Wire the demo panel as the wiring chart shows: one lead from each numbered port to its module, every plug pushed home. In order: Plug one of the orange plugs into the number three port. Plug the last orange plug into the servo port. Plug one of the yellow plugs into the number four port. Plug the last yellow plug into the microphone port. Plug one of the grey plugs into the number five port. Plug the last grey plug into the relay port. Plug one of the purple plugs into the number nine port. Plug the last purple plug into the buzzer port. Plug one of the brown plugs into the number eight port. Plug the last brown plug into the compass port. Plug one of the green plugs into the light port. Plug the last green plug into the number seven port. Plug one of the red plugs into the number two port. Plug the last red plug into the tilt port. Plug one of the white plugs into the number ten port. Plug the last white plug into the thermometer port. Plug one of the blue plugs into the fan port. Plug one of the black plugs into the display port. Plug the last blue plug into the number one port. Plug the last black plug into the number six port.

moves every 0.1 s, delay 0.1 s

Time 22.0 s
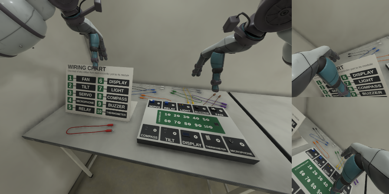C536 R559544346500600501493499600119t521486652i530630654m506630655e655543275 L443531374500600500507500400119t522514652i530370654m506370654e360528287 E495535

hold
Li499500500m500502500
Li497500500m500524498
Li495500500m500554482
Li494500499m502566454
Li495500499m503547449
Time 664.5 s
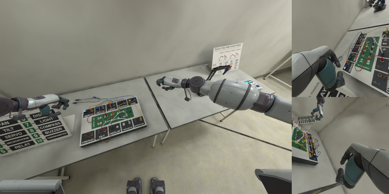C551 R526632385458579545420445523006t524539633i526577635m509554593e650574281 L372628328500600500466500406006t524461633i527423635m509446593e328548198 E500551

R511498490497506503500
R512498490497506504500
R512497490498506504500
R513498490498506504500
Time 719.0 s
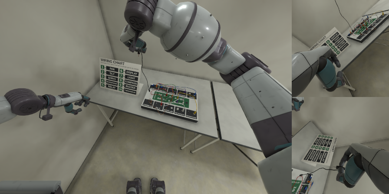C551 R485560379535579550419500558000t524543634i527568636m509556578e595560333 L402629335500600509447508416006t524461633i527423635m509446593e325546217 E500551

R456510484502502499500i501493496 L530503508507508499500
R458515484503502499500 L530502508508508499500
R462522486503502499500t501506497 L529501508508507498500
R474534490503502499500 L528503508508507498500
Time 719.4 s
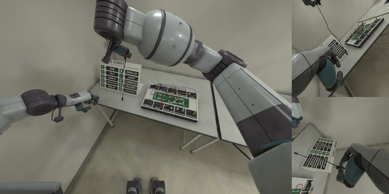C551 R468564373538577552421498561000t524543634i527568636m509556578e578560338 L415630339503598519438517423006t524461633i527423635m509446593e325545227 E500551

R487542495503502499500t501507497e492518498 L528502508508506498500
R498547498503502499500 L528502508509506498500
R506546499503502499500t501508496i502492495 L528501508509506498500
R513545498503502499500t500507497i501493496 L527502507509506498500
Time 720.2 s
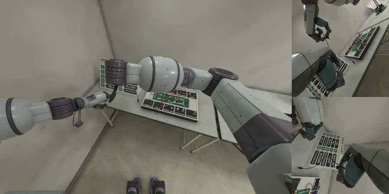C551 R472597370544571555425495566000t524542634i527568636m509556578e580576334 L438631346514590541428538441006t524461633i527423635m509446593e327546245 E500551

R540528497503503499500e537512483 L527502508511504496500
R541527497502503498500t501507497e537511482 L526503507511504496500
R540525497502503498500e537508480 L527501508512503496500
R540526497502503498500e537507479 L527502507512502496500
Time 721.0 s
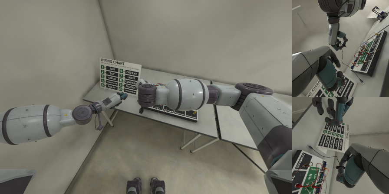C551 R505619368551564557430493571000t524542634i527568636m509556578e610584318 L461632354528571565430561463006t524461633i527423635m509446593e332563260 E500551

R542526497502502499500e535503473 L531503508512501494500
R541524497503502499500e533501472 L532503509512500494500
R541525497502502498500e532500471 L533503510512500494500
R541524497502502499500e530498471 L536503510512499494500
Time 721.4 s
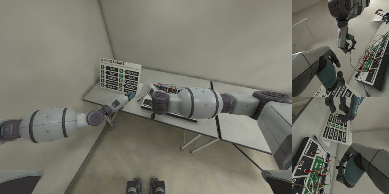C551 R522629367553562558431491572000t524542634i527568636m509556578e625585306 L474632357534557575436572474006t524461633i527423635m509446593e339575268 E500551

R542525497502502499500e530497470 L539504510512499493500
R542526497501502499500e529497470 L543506511512499493500
R541525497501501499500e527496470 L545504513511498493500
R539527497501501499500e524497471 L543504512508498495500
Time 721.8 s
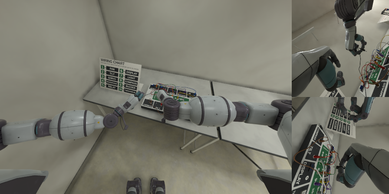C551 R539639366556560558433491574000t524542634i527568636m509556578e637584294 L491633362538540583443581486006t524461633i527423635m509446593e350590278 E500551

R535531497e519499475 L537503511505499497500
R522536499e509505484 L523501507
R510542499e499513492 L510501503
R501538500e494515497
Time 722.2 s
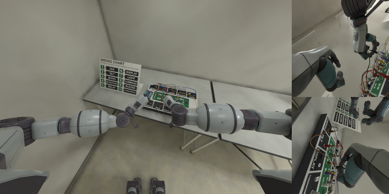C551 R551653365556559558434491574000t524542634i527568636m509556578e644584284 L503634366538534586447584491006t524461633i527423635m509446593e362601287 E500551

R500530499t501508497i502492496e494513499 Le501504497
R500517499t501509496i502491495e496507500
R500509499t500506497i501494496 L501501499500500500500
Rt501507497
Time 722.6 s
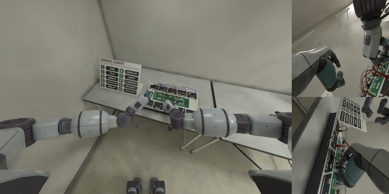C551 R551664364556559558434491574000t524543634i528568636m509556578e642589283 L504634366538534586447584490006t524461633i527423635m509446593e363602286 E500551

hold
hold
hold
hold
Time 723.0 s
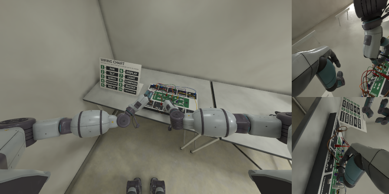C551 R551664365556559558434491574000t524543634i527568636m509556578e642589284 L504634366538533586447584491006t524461633i527423635m509446593e363602286 E500551

hold
hold
hold
hold
R501502500502499501500
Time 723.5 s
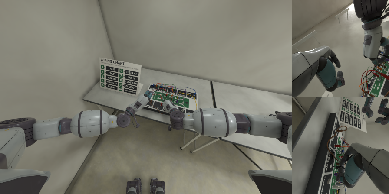C551 R551664365556559558434491574000t524543634i527568636m509556578e642589284 L504634366538533586447584491006t524461633i527423635m509446593e363602286 E500551

R502504500502498502500
R502505500i502493497
R501504500501500500500i501493497
R499505500
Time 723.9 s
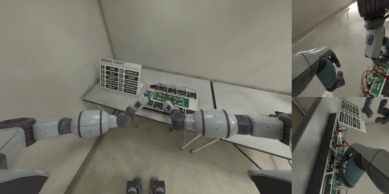C551 R552665365554559560433488573000t524543634i528568636m509556578e643589282 L504634366538533586447584491006t524461633i527423635m509446593e363602286 E500551

R498505499
R498503499
R498503498
R499502498
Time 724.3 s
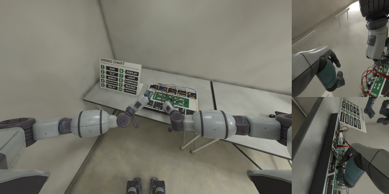C551 R551667365555559560433488573000t524543634i527568637m509556578e642590282 L504634366538533586447584491006t524461633i527423635m509446593e363602286 E500551

R499502498
Rt501508496i502492495
Rt501509496i502491495
Rt501510495i502490494
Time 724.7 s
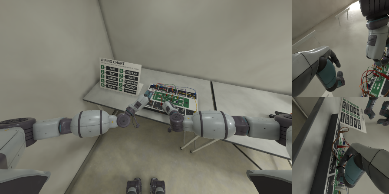C551 R551667364555559560433488573000t524543634i527568637m509556578e642591283 L504634366538533586447584491006t524461633i527423635m509446593e363602286 E500551

Rt502511495i502489494
Rt502513494i502488493
hold
hold
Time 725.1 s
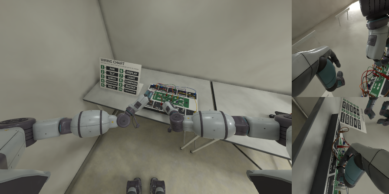C551 R551667364555559560433488573000t524543634i527568637m509556578e641591283 L504634366538533586447584491006t524461633i527423635m509446593e363602286 E500551

hold
R501504500
R501507499500499501500t503517491i504483489m500499501
R501508499t503520489i504481487
R501508500
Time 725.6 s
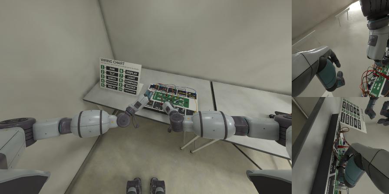C551 R551668364554559560433487573000t523543634i527568637m509556578e642591282 L504634366538533586447584491006t524461633i527423635m509446593e363602286 E500551

R501509501
R501510500i504480487
R501510500
R501510500 L500500501
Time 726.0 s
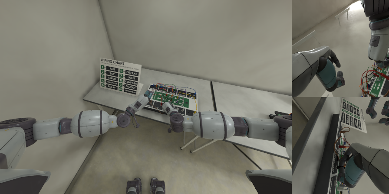C551 R551669365553559561432487573000t521544633i528568637m509556579e641592282 L504634366538533586447584491006t524461633i527423635m509446593e363602286 E500551

R501508500499500499500
hold
R501509500
R501508500
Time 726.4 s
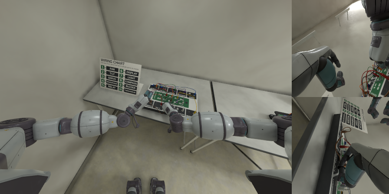C551 R551670365554559560432487573000t521544633i527568637m509556579e641593283 L504634366538533586447584491006t524461633i527423635m509446593e363602287 E500551

R501505500
R500502499
Re500498502
hold
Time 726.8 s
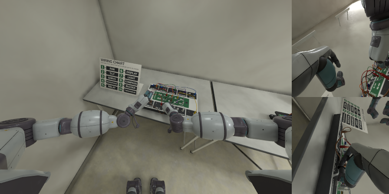C551 R551670364554559560432488573000t521544633i527568637m509556579e641592282 L504634366538534586447584491006t524461633i527423635m509446593e363602286 E500551

hold
R500502500500500500500
hold
hold
Rt505518491i504482488m500500501
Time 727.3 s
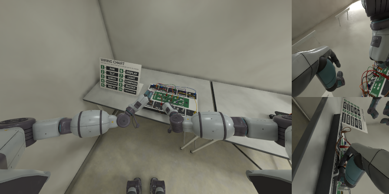C551 R551670364554559560432487573000t521544633i527568637m509556579e641592282 L504634366538533586447584491006t524461633i527423635m509446593e363602286 E500551

Rt504509495i502492493m500499506
Rt503500499i500504497m500500507
Rt503496500i499509498m500498510
Rt503495501i499509499m500500509
Ri499508501
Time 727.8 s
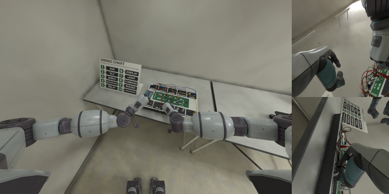C551 R551671364554559560432487573000t523543633i527572635m509554587e641592282 L504634366538533586447584491006t524461633i527423635m509446593e363602286 E500551

hold
R500500499t499500500
R497497496t500501500 L491500500497500501500
R493492492t500501500 L474498499493499503500
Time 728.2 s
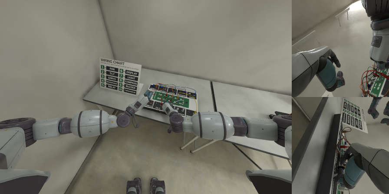C551 R551671364554559560432488573007t524539634i526579635m509555593e641592282 L504634366538533586447584491006t524461633i527423635m509446593e363602286 E500551

R489482489i500499500 L462496499489499505500e469469485
R489471488 L461496498487499506500e469465486
R491460492499501501500i500498500 L465497498487499506500e473466487
R496451498496502503500 L468498499487498506500e477468488
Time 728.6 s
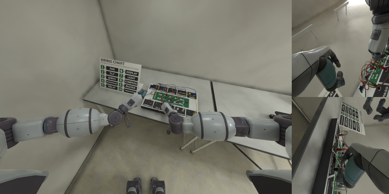C551 R547663360553559560432487572006t524540634i526579635m509555593e642591282 L491633366534547581442579479006t524461633i527423635m509446593e353592281 E500551

R499450513493503506500 L471498500487498506500e480469490
R500458531490504509500i500499500 L472499500487498505500e483469492
R501471544488505512500 L473499500487497505500
R501480549488506513500e497479517 L473497501487496505500
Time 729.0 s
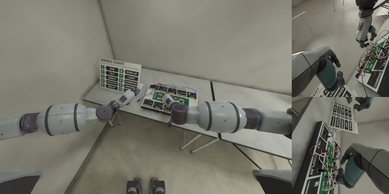C551 R546645364551568553436489576006t524540634i526577635m509555593e644582286 L478633365528563572437569465006t524461633i527423635m509446593e344580277 E500551

R501489548488506514500e495483517 L475499499487496504500
R501492547489506514500e494487516 L475498499487496504500
R502494545489506515500e493490513 L476497500488496504500
R502496543490506515500e492493513 L477497499488495503500
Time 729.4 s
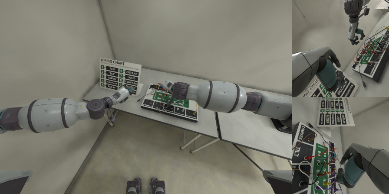C551 R546640383541584536444492583005t524540634i526577635m509555593e642575292 L467633364520576562436558450006t524461633i527423635m509446593e339568274 E500551

R502498542490506515500e492495513 L477499499488494503500
R502500541491506515500e491497513 L477499499488494503500
R502499541492506515500e489498513 L478497501489494503500
R502500540492507515500e488499513 L478497500489494502500
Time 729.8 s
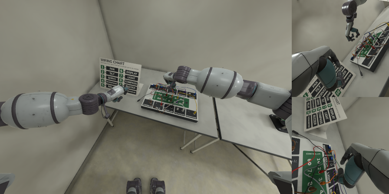C551 R546639400525595520453494588005t524540634i526577635m509555593e638572298 L457632363513586549438546437006t524461633i527423635m509446593e336558272 E500551

R502502539492507516500e487502513 L478499499489493502500
R502503539493507516500e486503514 L478499499489493502500
R502504540494507516500 L479498500489492502500
R502505541494507515500 L478498500490492502500
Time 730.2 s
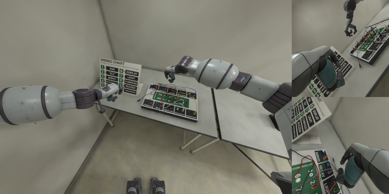C551 R545640416505600506463496593005t524540634i526577635m509555593e633572305 L448632363506593537443534425006t524461633i527423635m509446593e335551270 E500551

R502508542494507515500 L478498500491492501500
R502510543495507516500 L478499499491491501500
R503517543495507516500 L478499499491491501500
R503523543496507515500 L478499499492491501500
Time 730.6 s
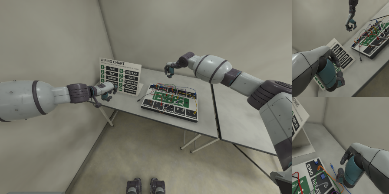C551 R545642433483599497473498596005t524540634i526577635m509555593e623576312 L439632362501597525452522415006t524461633i527423635m509446593e333547267 E500551

R502535536496507515500e462523515 L478498500493490501500e498492494
R501548524497507514500e464529509 L478499500493490500500e498492495
R502552513498506511500e470531503 L478498500493490500500
R501549503500505507500e477528499 L477499498494490500500
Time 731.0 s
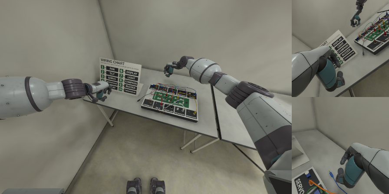C551 R545654447461592493482500598005t524540634i526577635m509555593e608585318 L430631361498599514464512408006t524461633i527423635m509446593e332544264 E500551

R501535499e486519498 L477497498495489500500
R501518499501501501500e493509498 L477497499495489500500
R500510498e497505500 L477499498495489500500
L476499499496489500500
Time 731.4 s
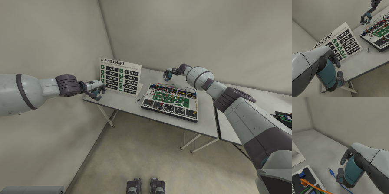C551 R545668449454589494486500599005t524540634i526577635m509555593e600593319 L420631361497600506478505403006t524461633i527423635m509446593e331543261 E500551

L475498499496489500500
R500500500 L475499499497489500500
L475499498498488500500
L474498498498488500500
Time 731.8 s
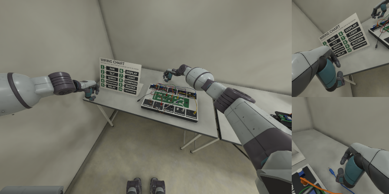C551 R545669449455589494486500599005t524540634i526577635m509555593e600594318 L410630360497600500494500400006t524461633i527423635m509446593e329543256 E500551

L473498498499489500500
L471498499499489500500
L470498498500488499500
L468497498500488499500
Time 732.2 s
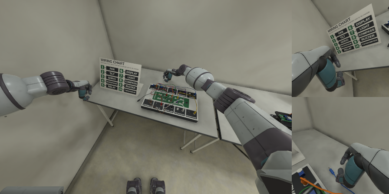C551 R545669449455589494486500599005t524540634i526577635m509555593e600594318 L399629359498600498510498401006t524461633i527423635m509446593e328543250 E500551

L465498497501488500500
L463498498502488500500
L460498498502490500500
L460497498501493500500
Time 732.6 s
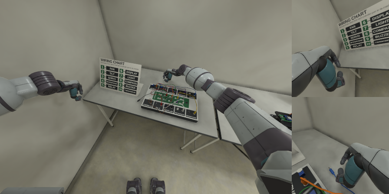C551 R545669449455589494486500599005t524540634i526577635m509555593e600594318 L385628358500600499527499404006t524461633i527423635m509446593e326543242 E500551

L469497498
L484499499
hold
hold
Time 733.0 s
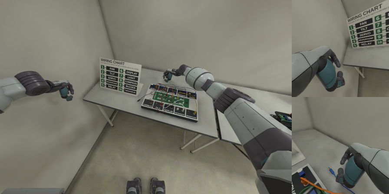C551 R545669449455589494486500599005t524540634i526577635m509555593e600594319 L373627358501600500533499406006t524461633i527423635m509446593e325543235 E500551

hold
L500499500500499500500
R498502500t500498500i500502500
R490515499t500494500i500505500
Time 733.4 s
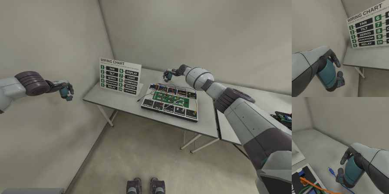C551 R545669449455589494486500599005t524540634i526577635m509555593e600594318 L373627358500600500534500406006t524461633i527423635m509446593e325543235 E500551

R481529498t500494500i499506500
R479534498
R482528499
R488520499
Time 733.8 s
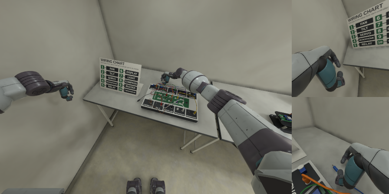C551 R539678448455589493486500599014t524534633i526583635m509555593e593598319 L373627358500600500534499406006t524461633i527423635m509446593e325543235 E500551

R492517498500500499500
R496509499
R498504500
hold
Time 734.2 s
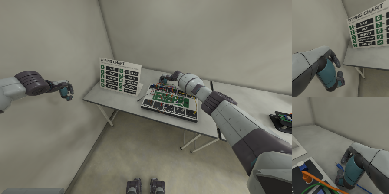C551 R535684448455589494486500599014t525534633i526583635m509555593e587601320 L373627358500600500534500406006t524461633i527423635m509446593e325543236 E500551

hold
hold
Rt499499501
hold
hold
L500500501
R499503500t499499501
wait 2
Rt499503501i500497501
Rt500505500i501495500
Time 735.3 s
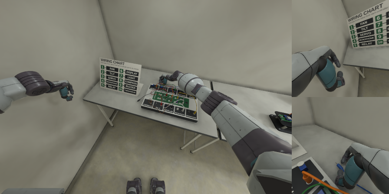C551 R535684448455589494486500599014t525534633i526583635m509555593e587600320 L373627358500600500534500406006t524461633i527423635m509446593e325543236 E500551

R499503499
Ri500495500
Ri500495500
Rt499501501
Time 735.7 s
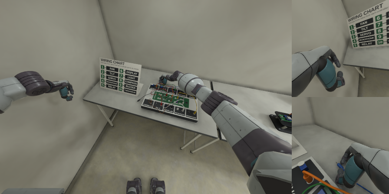C551 R535684448455589494486500599007t525538632i526577635m509555593e588601320 L373627358500600500534500406006t524461633i527423635m509446593e325543236 E500551

Rt499502501i501495501
Rt499503501
Rt499504500i501495500
Rt499501499i500498498
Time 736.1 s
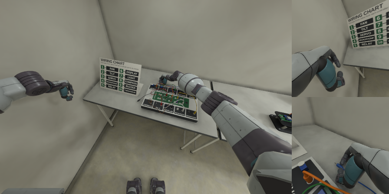C551 R535684448455589494486500599003t525540633i527572636m509555593e588601320 L373627358500600500534500406006t524461633i527423635m509446593e325543236 E500551

Rt500504498i501496497m500500497
Rt500507497i501493496m500499496
Rt500508497i501492496m500499496
Rt500509497i501492496m500500496
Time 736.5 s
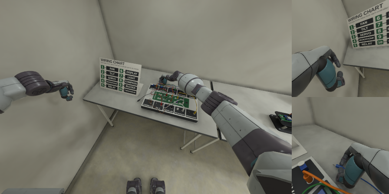C551 R535684448455589494486500599000t525542632i528569634m509555590e588601320 L373627358500600500534500406006t524461633i527423635m509446593e325543235 E500551

Rm500500496
Rt501509497m500500496
Rt501509497i502491496m500500496
R500499500m500500496
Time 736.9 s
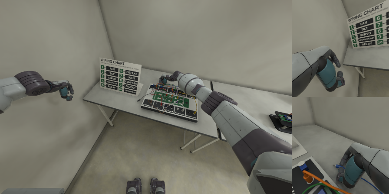C551 R535684448455589494486500599000t525543632i528568634m509554585e588601320 L373627358500600500534500406006t524461633i527423635m509446593e325543236 E500551

R500495500
R500489501t501508497i501493496m500500497
R500482501t501505498i500496498m500501497
R500479500t501504499i500497499
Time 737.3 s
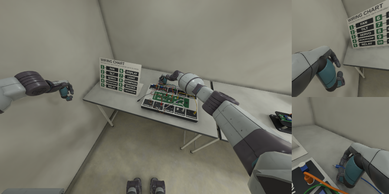C551 R535682448455589494486500599000t524543632i528568635m509554581e590600319 L373627358500600500534500406006t524461633i527423635m509446593e325543235 E500551

R500478499m500501498e516488500
R500481500m500501499
R500487500i500496497
R500495499i500496498
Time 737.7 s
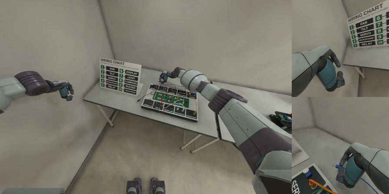C551 R535673448455589494486499599000t524543633i528569636m509556578e596596320 L373627358500600500534500406006t524461633i527423635m509446593e325543235 E500551

hold
hold
Rt501505498i501495498
R499501500
